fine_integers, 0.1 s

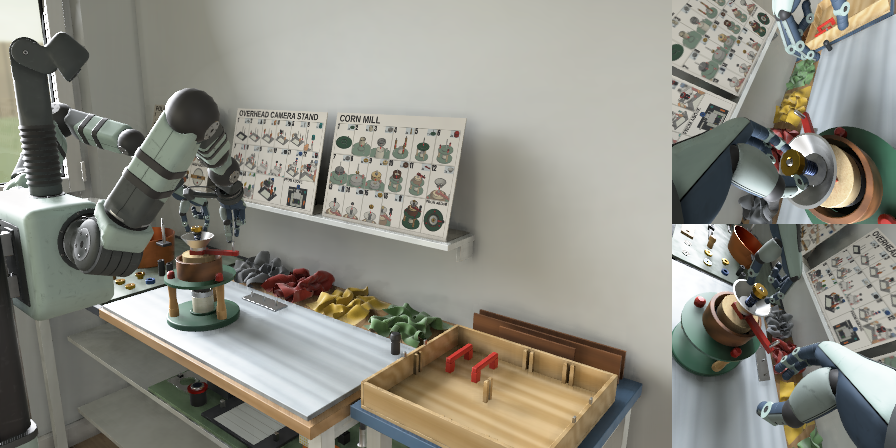R 432 -98 283, 0 0 -100, 74 67 0, 39, tips 13 13 105, 20 65 106, 5 65 105, -8 34 55. L 448 78 270, 0 0 -100, -82 57 0, 20, tips 11 -17 105, 14 -62 106, 6 -37 58, -8 -35 52. Base. Camera -375 -1211 657, 70 66 -25, 68 -73 -1
43204,-9814,28335,12711,28703,60,3943,1256,1319,10454,2022,6500,10553,502,6545,10502,-833,3365,5549,44780,7755,26970,-14594,27805,69,1968,1150,-1698,10481,1412,-6166,10632,565,-3688,5816,-832,-3481,5240,0,0,0

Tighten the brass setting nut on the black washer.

43204,-9820,28339,12710,28699,51,3923,1265,1294,10454,2018,6452,10553,499,6489,10497,-831,3376,5495,44792,7746,26987,-14596,27804,57,781,1410,-2679,10325,1295,-5085,10476,561,-3696,5755,-831,-3479,5249,2,-5,1
